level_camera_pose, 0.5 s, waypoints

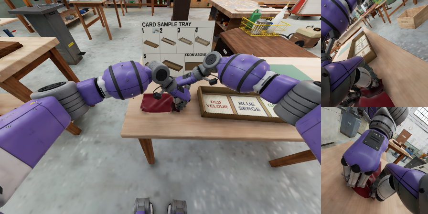R 97 416 403, -8 100 -4, -99 -8 13, 0, tips 16 35 125, 21 48 125, 6 48 126, -12 47 122. L 91 418 327, -1 100 7, -100 -2 4, 0, tips 15 -43 125, 21 -52 126, 4 -48 126, -13 -47 122. Base. Camera 1274, 0 78 62, 100 0 0
R524604351492600496401492513000t500500500i500500500m500500500r500500500 L523604332499600507400498504000t500500500i500500500m500500500r500500500 B500500500

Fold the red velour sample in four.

R525601350491599495401492512000t503533484i498480490m499490495 L523602332497600507400497504000t504464483i498520491m501511493r500499500
